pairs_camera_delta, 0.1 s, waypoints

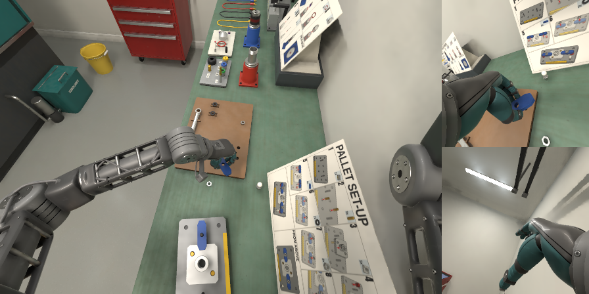R 199 -359 96, -13 -61 78, 5 -79 -61, 96, tips 15 -12 123, 21 106 124, 4 106 125, -13 107 122. L 8 58 647, 0 50 87, -86 45 -26, 23, tips 15 -28 124, 24 -66 125, 6 -67 125, -10 -43 56. Base. Head 6 60. Camera 1597, 0 -50 -87

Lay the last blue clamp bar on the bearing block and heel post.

R: position x=+0 y=+0 z=+0 index index_x=+0 index_y=+0 index_z=+0 ring ring_x=+0 ring_y=+0 ring_z=+0 | L: position x=-8 y=+25 z=-13 rotation rx=-0.2 ry=+4.5 rz=+7.8 grip=-14 thumb thumb_x=+2 thumb_y=-15 thumb_z=-4 index index_x=-1 index_y=+7 index_z=-2 middle middle_x=-1 middle_y=+8 middle_z=-3 ring ring_x=+0 ring_y=+0 ring_z=+0 | base forward=+0 left=+0 turn_left=+0.0
